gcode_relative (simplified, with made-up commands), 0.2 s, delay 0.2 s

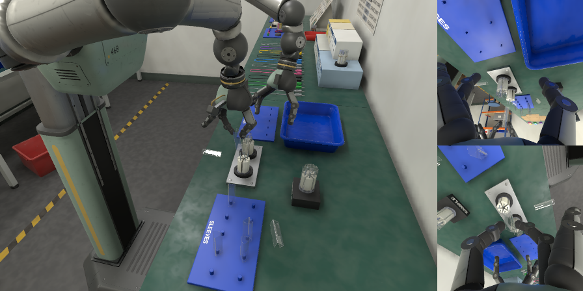R 442 -34 155, 5 11 -99, -93 37 -1, 15, tips 0 -18 145, 23 95 135, 0 15 146, -23 95 135. L 529 165 107, -15 -34 -93, 92 -39 0, 105, tips 0 62 145, 23 -102 129, 0 -61 147, -23 -102 129. Base. Camera 560 -671 568, -21 79 -58, 97 24 -3

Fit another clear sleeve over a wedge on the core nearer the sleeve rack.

T1 G91 G1 X-1.4 Y-1.9 Z-3.7 A0.0 B0.0 C0.0 S0.4
T2 G91 G1 X0.0 Y0.0 Z0.0 A0.0 B0.0 C0.0 S106.0
